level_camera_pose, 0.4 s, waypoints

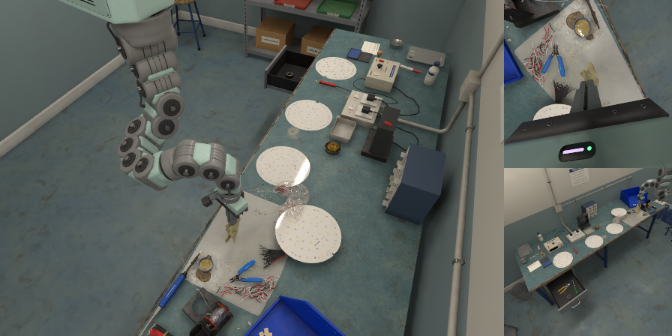R -71 991 614, 0 100 0, -71 0 71, 3. Base. Camera 1939, 0 76 65, 100 0 0
R482748404500600500429500571003 B500500500

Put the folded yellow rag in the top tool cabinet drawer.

R482748404499600500429500571001 B496518504
